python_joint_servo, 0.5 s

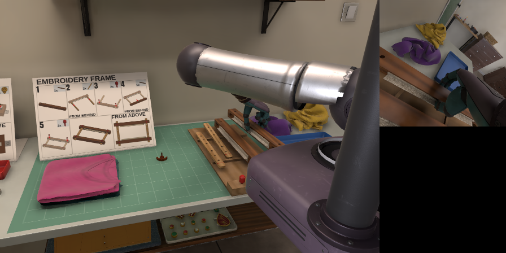R joints -29 88 -72 75 48 54 68, 609 -178 93, -1 0 -100, -10 -99 0, 35, tips 14 20 125, 24 70 125, 6 70 125, -10 43 56, -22 41 51. Torso joints 774. Base. Camera -244 441 538, 85 -35 -40, -37 -93 2
arm.servo_j([-0.512, 1.540, -1.264, 1.310, 0.836, 0.944, 1.181])
arm.gripper.move(0.035)
arm.move_thumb(0.014, 0.020, 0.125)
arm.move_index(0.024, 0.070, 0.125)
arm.move_middle(0.006, 0.070, 0.125)
arm.move_ring(-0.010, 0.043, 0.056)
arm.move_little(-0.022, 0.041, 0.051)
torso.move(0.774)
base.move(0.000, 0.000, 0.000)

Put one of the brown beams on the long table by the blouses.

arm.servo_j([-0.613, 1.464, -1.250, 1.445, 0.833, 0.857, 1.054])
arm.gripper.move(0.020)
arm.move_thumb(0.021, 0.061, 0.109)
arm.move_index(0.022, 0.053, 0.120)
arm.move_middle(0.005, 0.051, 0.118)
arm.move_little(-0.021, 0.041, 0.051)
